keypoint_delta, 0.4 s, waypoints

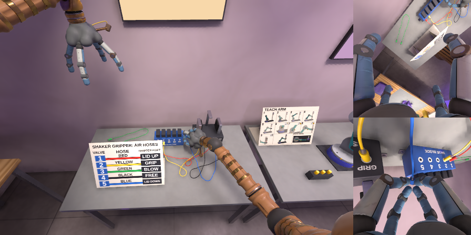R 73 834 679, -50 53 68, -69 -72 5, 16, tips 0 -20 178, 19 1 178, 0 15 176, -14 0 176. L -361 305 632, 0 100 0, 100 0 4, 195, tips 0 110 179, 110 0 179, 0 -110 179, -110 0 179. Base. Camera 962, 0 70 72, 100 0 0

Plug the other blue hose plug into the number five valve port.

R501500505492495500504497504t500501499i498499499m500500500r500500500 L500500500500500500500500500 B500500500
